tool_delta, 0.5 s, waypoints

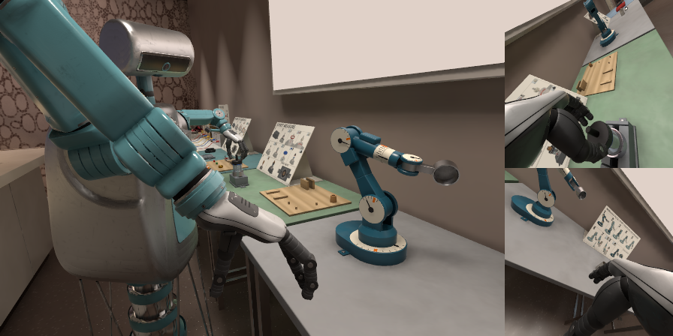R -7 241 341, 0 100 0, 100 0 -2, 96, tips 15 -12 123, 21 106 124, 4 106 125. L -96 275 1420, 1 100 0, -88 1 48, 48, tips 17 -14 125, 21 -78 126, 3 -76 126. Base. Camera 1264, -2 23 97, 100 7 0

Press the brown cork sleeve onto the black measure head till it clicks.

R500500500 L525404469499500489490t497496500i500503500m501501500 B500500500
